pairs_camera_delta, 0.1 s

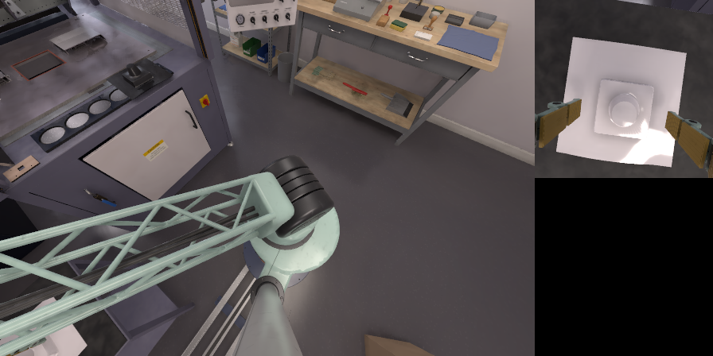R -817 605 571, -11 39 92, 59 -72 37, 156. Base. Camera 1564, 0 -45 -89

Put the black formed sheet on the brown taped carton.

position x=+0 y=-26 z=-42 rotation rx=+0.1 ry=+0.3 rz=-0.1 | base forward=+0 left=+0 turn_left=+0.0
